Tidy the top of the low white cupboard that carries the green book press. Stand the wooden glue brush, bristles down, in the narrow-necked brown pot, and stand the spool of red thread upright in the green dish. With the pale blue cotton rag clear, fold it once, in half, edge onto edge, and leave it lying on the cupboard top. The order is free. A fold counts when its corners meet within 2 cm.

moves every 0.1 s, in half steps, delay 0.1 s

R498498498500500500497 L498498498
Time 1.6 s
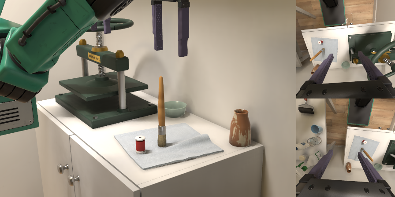C518 R510540460500600500447500585080e484500396 L464539543500600500447500585080e391495548

R495504509502500498500
R492512524503502493491e509508507
R485522545506506487500e510506513 L498500500
R480532566509510480494
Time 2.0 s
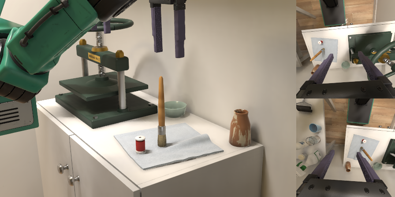C518 R509543465505600502449501586071e486501397 L464539542500600500447500585080e391495548

R476538579512510476500
R473540585514510475494
R473542585514510475500
R475542585514510475494e493474558
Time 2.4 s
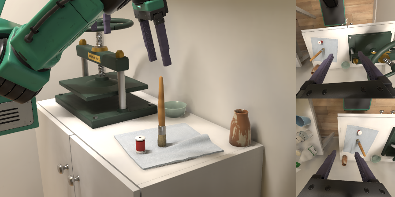C518 R504552483523597509456502590059e486497406 L464539543500600500447500585080e391495548

R477540585514510475500
R477540581514510475497
R479534568513508480500
R484524549510506484500
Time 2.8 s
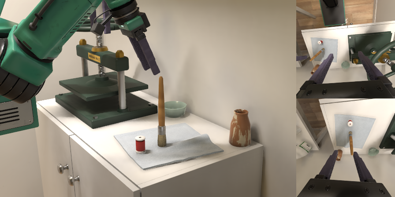C518 R499561500540591515463501593050e483492421 L464539543500600500447500585080e391495548

R490512528507504491500
hold
hold
hold
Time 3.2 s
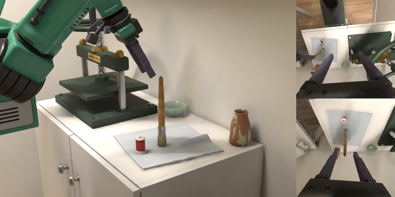C518 R498562504544588516465500594050e482492425 L464539543500600500447500585080e391495548

hold
hold
R498498498
R497496496
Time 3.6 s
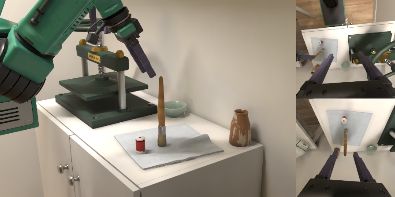C518 R498562504544588516465500594050e482492424 L464539543500600500447500585080e391495548

hold
hold
hold
R506514501
R515530504500500500496
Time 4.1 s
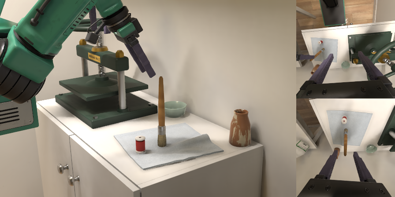C518 R498562504544588517465500594050e482492425 L464539543500600500447500585080e391495548

R525550506e511514518
R534566509500500500494
R534570511
R530564509502500498496
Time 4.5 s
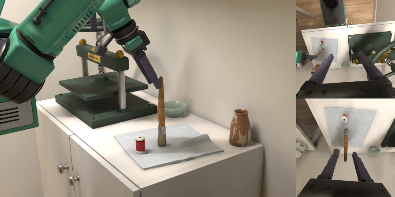C518 R504574506544589516465501594044e486496430 L464539543500600500447500585080e391495548

R523546506
R515530504e521530507
R506514501
R502504498
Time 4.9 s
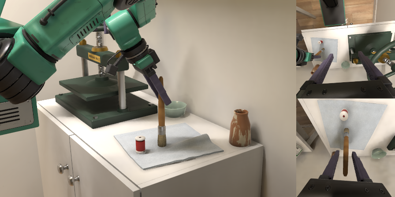C518 R509584507544588516465500594040e489502432 L464539543500600500447500585080e391495548

hold
R498498498500500500460
hold
R500500498
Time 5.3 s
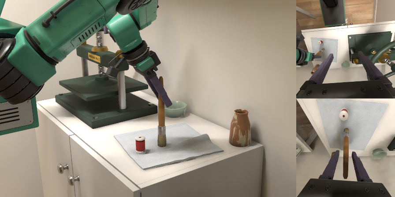C518 R509584507544588516465500594017e489502432 L464539543500600500447500585080e391495548

R500500498
hold
hold
R500480498
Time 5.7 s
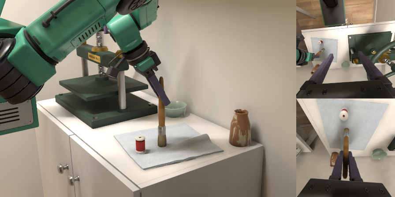C518 R509584507544588516465500594014e489502432 L464539543500600500447500585080e391495548

R502458500
R514432500
R528412498
R540406498
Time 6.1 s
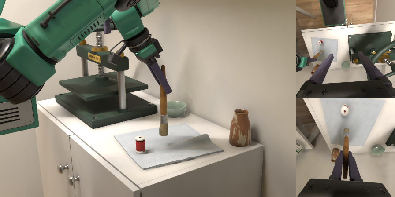C518 R512571508544588516465500594014e488499428 L464539543500600500447500585080e391495548

R551408500502500500500
R565420500
R579436501
R591458502502500498500e507512517
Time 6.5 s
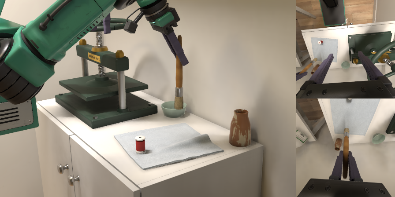C518 R526554508543589517465499594014e489500426 L464539543500600500447500585080e391495548

R600474502e508518525
R604486502
R606496501504500497500
R602510502
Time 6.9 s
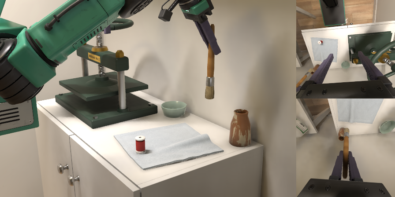C518 R548550509543589518465498593014e491505433 L464539543500600500447500585080e391495548

R593520501
R567528501501502496500
R536530500
R514518500
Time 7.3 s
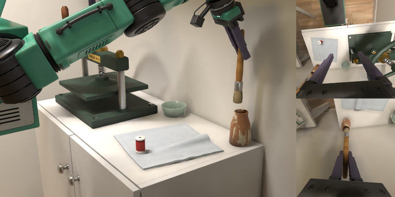C518 R564556509544588518465498594014e493515442 L464539543500600500447500585080e391495548

R502506498
hold
hold
hold
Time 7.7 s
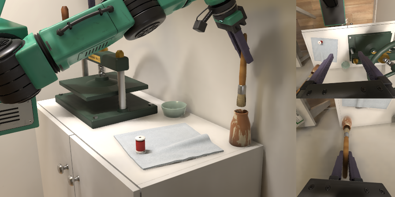C518 R564557509545588519465498594014e493515442 L464539543500600500447500585080e391495548

hold
hold
R496498499
hold
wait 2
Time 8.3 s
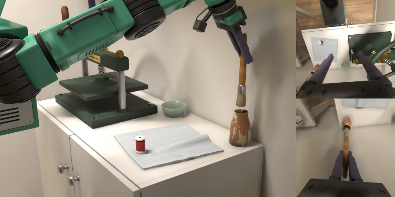C518 R564557509544588518465498594014e493515442 L464539543500600500447500585080e391495548

R496510499
R496520501498500498500
R498524500
R498526500
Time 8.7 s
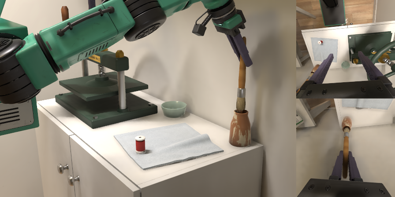C518 R564561510545588517465499594014e493516442 L464539543500600500447500585080e391495548

R498534498
R497542496
R497554496
R497566496
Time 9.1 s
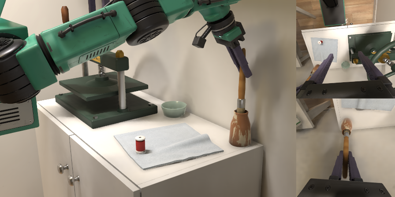C518 R564570510545588517465499594014e495519440 L464539543500600500447500585080e391495548

R497562496
R498552498
R498536498
R496526499
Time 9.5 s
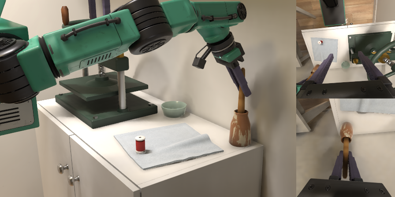C518 R564582510545588517465499594014e497523439 L464539543500600500447500585080e391495548

hold
R498502498
hold
hold
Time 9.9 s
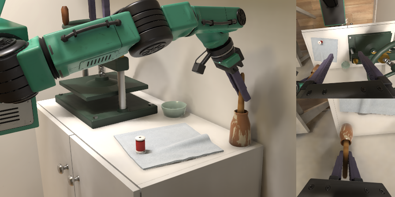C518 R564583510545587518465499594014e497524439 L463539543500600500447500585080e391495548

R498500498500500500526 L504512487502498498500
R497498496 L512530472505496493495
R489484494 L519548452509494491500
R478464489 L527562439510494488491e517508505
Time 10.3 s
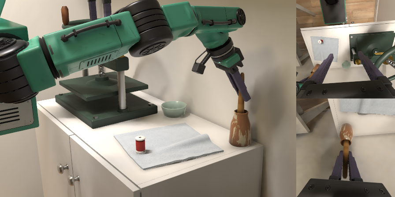C518 R563583510545588517465499594014e497522438 L466545537504600504445499583075e391495548

R464438479502502502500 L529570430510492486500
R452428465503506504500 L529572428510492484496
R444452444504516510500 L529572428510492484500
R443486424505526515500 L531574428510492484496
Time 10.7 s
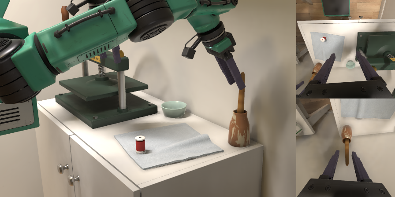C518 R554571503544588517471496596040e496512427 L473561523513598513440498580067e398494546

R448510417507530519500 L533576428510492484500e556482461
R452520417507532521500 L533574430510492484496e563482449
R452522415505532521500e500512425 L531572430510492484500
R450520417507532519500 L529572430509492482497
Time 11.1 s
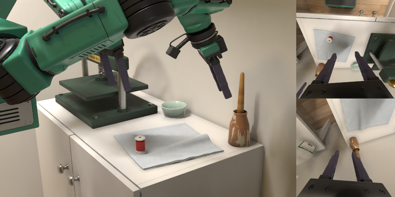C518 R544574485535593513494488599040e496511410 L480577508521595522435497576059e412490536

R449520419507532519500 L529572430509492482500
R449520419505532521500e490532427 L526568433508492485500
R450520419505530519500 L522554448506494487500
R453520422505530519500 L515536465505498491500
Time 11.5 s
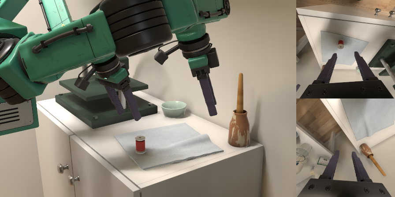C518 R534578468525596512518483597040e493517393 L486592495529591530430499572056e427493520

R462514439505524515500 L507518483
R471510460502516512500 L501504496499500496497
R483504480501510506500 L498498500
hold
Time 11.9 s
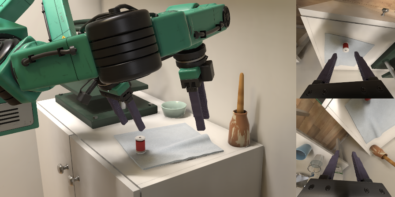C518 R528581458519597512532482593040e490522384 L487594492532590531430500571053e429494518

hold
hold
hold
hold
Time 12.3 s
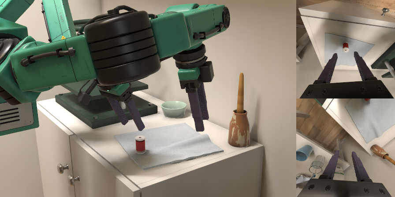C518 R528581458519598512533483593040e490522384 L487594492532590531430500571053e429494518

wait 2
L496498503
R498498502
L496496503
hold
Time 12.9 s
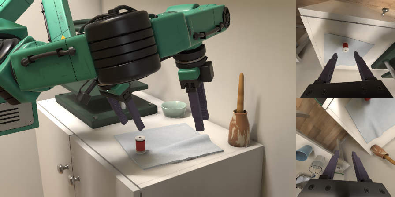C518 R528581458519598512533483593040e490522384 L487594492532590531430500571053e429493518

hold
hold
L503516506
L510534513500500500495
L517552520
